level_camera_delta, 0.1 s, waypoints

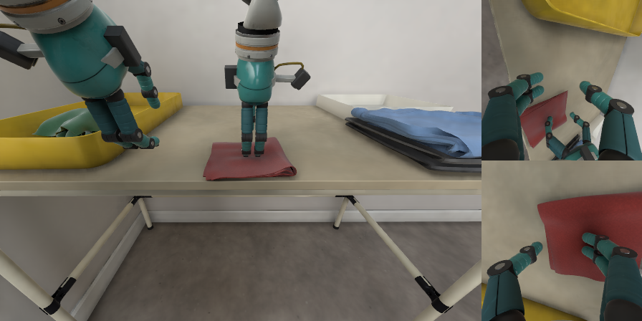R 21 125 332, -1 95 31, 0 31 -95, 61, tips 0 -39 145, 12 39 147, -12 40 147. L -147 73 272, 0 77 64, 0 -64 77, 55, tips 0 37 146, 12 -36 147, -12 -36 147. Base. Head 0 29. Camera 156, 0 48 88, 100 0 0

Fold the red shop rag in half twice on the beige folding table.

R502504487500499500505t500499500i500505500m500504500 L500500500500500499501t500500500i500500500m500500500 B500500500 E500505
